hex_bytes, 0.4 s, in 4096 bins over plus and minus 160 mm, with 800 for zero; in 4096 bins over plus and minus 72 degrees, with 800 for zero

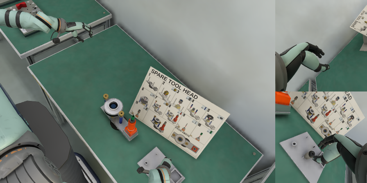R 204 991 254, 0 100 0, 60 -1 80, 34, tips 13 16 104, 20 62 105, 6 63 105. L -173 758 797, 43 90 11, -79 43 -44, 34, tips 13 -16 105, 20 -62 106, 5 -62 105. Base. Camera 1080, 8 83 55, 100 -10 0

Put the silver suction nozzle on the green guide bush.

80A80192180080080095E800800800800800800800800800800800800800800800955800800800800800800800800800800800800
